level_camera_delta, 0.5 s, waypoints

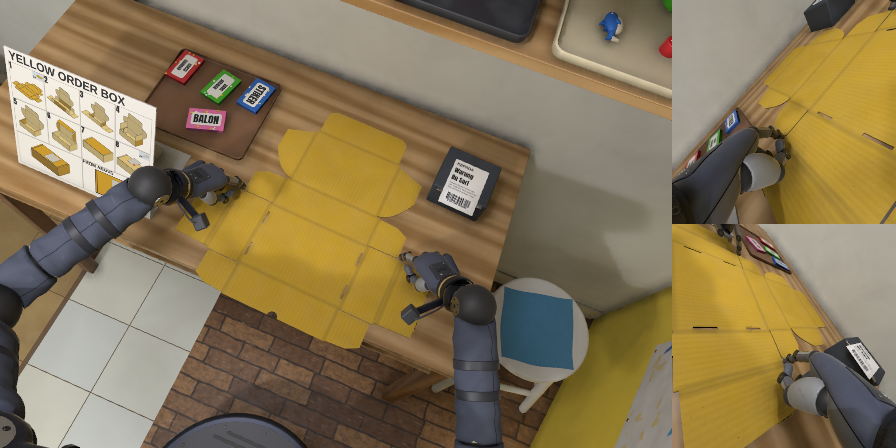R 246 1003 310, 0 100 0, -27 0 96, 0, tips 32 78 94, 28 110 121, 6 40 64, -10 37 59, -22 37 55. L -181 1004 485, 1 100 1, -66 1 -75, 0, tips 32 -78 95, 28 -111 121, 5 -41 64, -10 -37 58, -22 -37 55. Base. Camera 1812, 7 91 40, 100 -8 0

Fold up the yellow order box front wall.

R506498439499500500500t500500500i501499500m500500500r500500500l501500500 L496500429499500500500t501500500i502502501m500500500r500500500l500500500 B500500500
